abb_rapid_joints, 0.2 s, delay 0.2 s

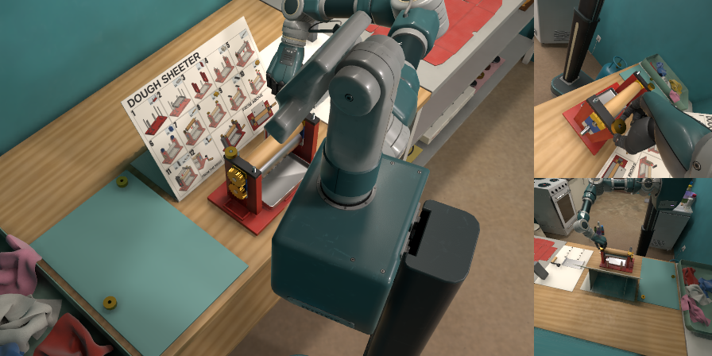R joints 36 92 -62 79 132 -80 -119, 328 -498 195, 0 0 -100, -7 100 0, 14, tips 13 26 124, 16 65 124, 6 45 70, -10 42 62, -22 41 56. Torso joints 843. Base. Camera -39 460 1220, 25 -55 -80, -91 -41 0
MoveAbsJ [36.4,92.2,-62.0,79.2,132.3,-80.2,-118.8], vmax, fine, tool0;
g_MoveTo 13.8;
Set_thumb [13.5,26.2,124.5];
Set_index [16.0,65.1,124.5];
Set_middle [6.5,44.9,69.9];
Set_ring [-9.7,42.0,62.3];
Set_little [-21.8,40.9,56.0];
Set_torso [842.6];
Set_base [0.0,0.0,0.0];

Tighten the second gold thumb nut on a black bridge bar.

MoveAbsJ [36.4,92.3,-62.0,79.3,132.3,-80.2,-118.7], vmax, fine, tool0;
g_MoveTo 18.6;
Set_thumb [6.0,23.9,123.9];
Set_index [23.4,67.6,123.8];
Set_middle [6.5,44.9,69.1];
Set_ring [-9.7,42.0,62.5];
Set_little [-21.5,40.9,55.6];
